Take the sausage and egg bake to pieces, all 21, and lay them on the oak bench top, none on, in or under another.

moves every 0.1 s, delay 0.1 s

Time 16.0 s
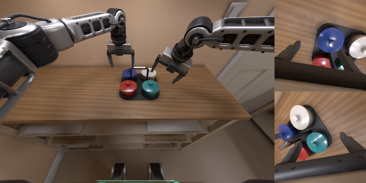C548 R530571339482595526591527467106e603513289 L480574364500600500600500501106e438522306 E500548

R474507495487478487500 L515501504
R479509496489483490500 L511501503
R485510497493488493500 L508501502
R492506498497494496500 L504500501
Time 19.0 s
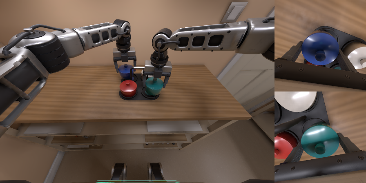C548 R523583335500600500599500489091e586515300 L482582366500600500599500517092e440526306 E500548

R540499487500529500500 L456499495500466500500
R541499487500529500500 L456500494500467499500
R541501487500529500500 L455500495500467500500
R541502487500529500500e529500474 L455499496500467500500
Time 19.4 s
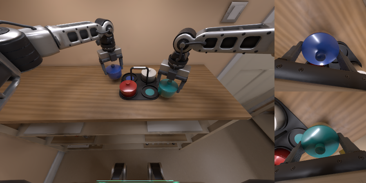C548 R541582329499600500586501449091e601514291 L463582363500600500578500562092e423524303 E500548

R541502488499529500500 L456499495500467500500
R541501488499528500500 L457500494500467500500
R540501487500528499500 L456501495500467500500
R537500486500529499500 L456501495500467500500
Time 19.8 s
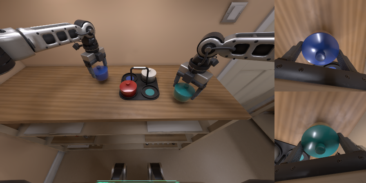C548 R559584324499600500555501417091e614516279 L443583361500600500538500593092e410524297 E500548

R531501488500527500500 L461501496500467500500
R526504491500523500500 L467502497500469500500
R520511493500514500500 L472509498499479500500
R515517495 L477516498500491501500
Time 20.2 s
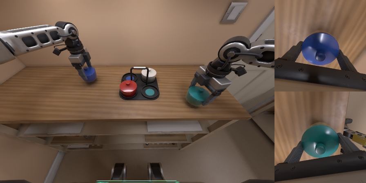C548 R573585319500600501517501402091e622519267 L426584360500600501489500599092e401525292 E500548

R508515497 L487517498500497501500
R503510498 L496512498
R500505499 L499506499
R500502500500500500515 L500503499500500500515
